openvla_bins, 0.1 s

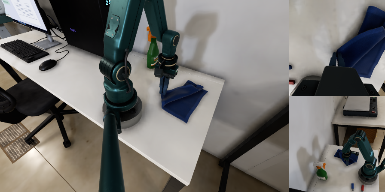R 83 -19 572, 0 70 71, 84 38 -38, 4. Camera 408, 0 -70 -71

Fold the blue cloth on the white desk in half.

129 125 122 128 128 128 21
